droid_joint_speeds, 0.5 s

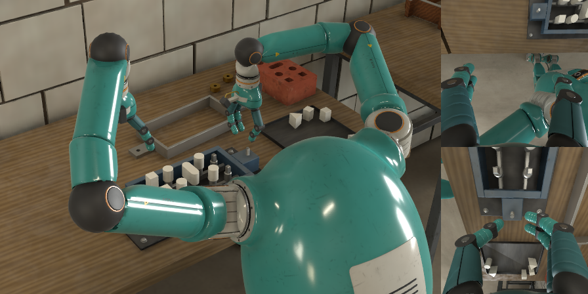R joints 122 59 -76 113 -73 90 -106, 426 -81 980, 0 0 -100, 99 14 0, 35, tips 0 -27 146, 12 25 147, -12 25 147. L joints 79 131 -12 115 -37 115 -53, 244 366 1184, 0 0 -100, 0 -100 0, 126, tips 0 75 145, 12 -74 147, -12 -74 147. Torso joints 405. Base. Camera -869 859 2059, 68 -45 -58, -54 -84 2

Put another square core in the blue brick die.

[-0.15, 0.45, 0.00, -0.06, -0.03, 0.05, -0.66, 0.73, 0.000, 0.000, 0.000, 0.000, 0.000, 0.000, 0.000, 0.000, 0.000, 0.00, 0.00, 0.01, -0.01, 0.00, 0.01, 0.00, 0.00, 0.000, 0.000, 0.000, 0.000, 0.000, 0.000, 0.000, 0.000, 0.000, -0.002, 0.000, 0.000, 0.000]
